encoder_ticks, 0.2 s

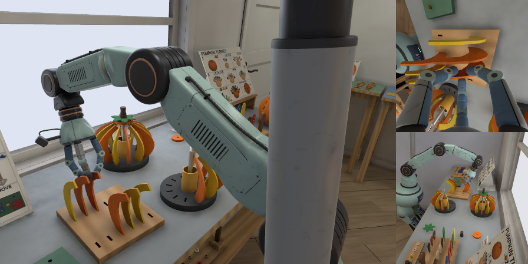R joints -3 44 58 3 95 38, 521 39 132, -42 4 -91, 73 -57 -37, 20, tips 0 -18 146, 16 9 146, -15 9 147. Torso joints 260. Base. Camera -90 413 564, 53 -75 -40, -80 -60 8
2019,2546,2703,2083,3129,2477,20,0,-18,146,16,9,146,-15,9,147,260,0,0,2048

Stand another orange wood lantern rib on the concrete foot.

2018,2544,2711,2083,3122,2478,10,0,-13,146,12,7,146,-10,6,147,260,0,0,2048
